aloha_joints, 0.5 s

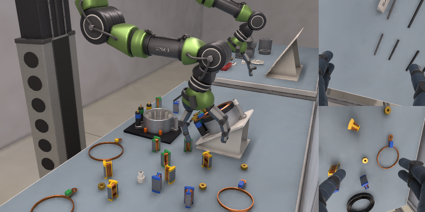R joints 11 20 67 -2 -111 0, 567 -325 952, 26 -8 -96, 95 -18 27, 92, tips 0 -55 145, 12 54 146, -12 54 146. L joints 4 52 14 -2 -106 -4, 630 261 988, 0 0 -100, -100 0 0, 126, tips 0 75 145, 12 -74 147, -12 -74 147. Torso joints 842. Base. Camera 623 -1099 1365, -22 90 -38, 97 24 0
[0.065, 0.913, 0.247, -0.043, -1.855, -0.062, 1.00, 0.000, 0.075, 0.145, 0.012, -0.074, 0.147, -0.012, -0.074, 0.147, 0.196, 0.346, 1.172, -0.035, -1.941, -0.001, 0.73, 0.000, -0.055, 0.145, 0.012, 0.054, 0.146, -0.012, 0.054, 0.146, 0.842, 0.000, 0.000, 0.000]

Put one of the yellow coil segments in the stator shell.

[0.065, 0.928, 0.214, -0.043, -1.837, -0.061, 1.00, 0.000, 0.075, 0.145, 0.012, -0.074, 0.147, -0.012, -0.074, 0.147, 0.324, 0.058, 1.391, 0.051, -1.790, 0.145, 0.38, 0.000, -0.032, 0.145, 0.012, 0.031, 0.146, -0.012, 0.031, 0.146, 0.842, 0.000, 0.000, 0.000]
